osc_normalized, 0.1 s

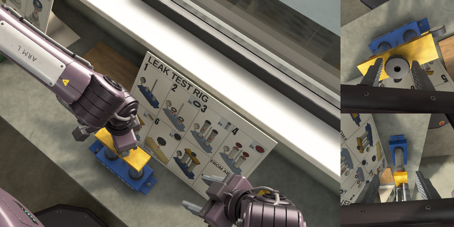R 398 -282 267, 1 59 -81, -100 2 0, 64. L 395 -54 204, 0 0 -100, 50 87 0, 51. Base. Camera 196 -275 970, 40 21 -89, 61 -79 10

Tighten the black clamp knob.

[0.000, 0.000, 0.000, 0.000, 0.000, 0.000, -0.16, 0.000, 0.000, 0.000, 0.000, 0.000, 0.000, 0.11, 0.000, 0.000, 0.000]
